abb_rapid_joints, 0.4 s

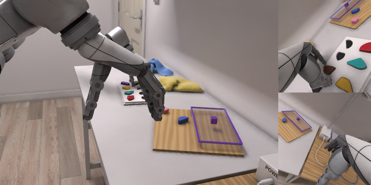R joints 61 92 -23 136 89 -90 63, 503 -328 1023, 0 0 -100, 100 0 0, 104, tips 9 -10 133, 25 112 135, 7 113 135, -11 113 131. L joints 107 85 -122 119 69 -28 48, 639 337 831, 3 -2 -100, -93 36 -3, 29, tips 13 -18 134, 17 -80 135, 7 -47 79, -11 -44 70. Torso joints 507. Base. Camera 469 -774 1235, 14 92 -37, 99 -14 2
T_ROB_R: MoveAbsJ [61.1,91.9,-22.8,136.3,89.2,-89.6,62.6], vmax, fine, tool0;
T_ROB_R: g_MoveTo 103.7;
T_ROB_R: Set_thumb [8.8,-9.9,133.1];
T_ROB_R: Set_index [24.9,112.3,134.9];
T_ROB_R: Set_middle [6.5,112.7,135.3];
T_ROB_R: Set_ring [-11.4,113.1,131.3];
T_ROB_L: MoveAbsJ [107.5,85.3,-121.6,119.4,68.7,-27.9,47.7], vmax, fine, tool0;
T_ROB_L: g_MoveTo 28.9;
T_ROB_L: Set_thumb [13.3,-18.3,134.1];
T_ROB_L: Set_index [16.6,-80.2,135.4];
T_ROB_L: Set_middle [7.1,-46.6,79.4];
T_ROB_L: Set_ring [-10.7,-43.7,70.3];
Set_torso [507.5];
Set_base [0.0,0.0,0.0];

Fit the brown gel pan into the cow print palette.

T_ROB_R: MoveAbsJ [61.0,91.9,-22.8,136.3,89.3,-89.6,62.6], vmax, fine, tool0;
T_ROB_R: Set_index [24.9,112.2,134.9];
T_ROB_R: Set_ring [-11.4,113.0,131.4];
T_ROB_L: MoveAbsJ [108.5,85.7,-121.4,119.5,70.3,-28.5,46.5], vmax, fine, tool0;
T_ROB_L: g_MoveTo 29.9;
T_ROB_L: Set_thumb [13.3,-17.3,133.9];
T_ROB_L: Set_index [16.6,-79.9,135.4];
T_ROB_L: Set_middle [7.2,-46.7,79.5];
T_ROB_L: Set_ring [-10.8,-43.7,70.4];
Set_base [-0.1,0.0,0.0];
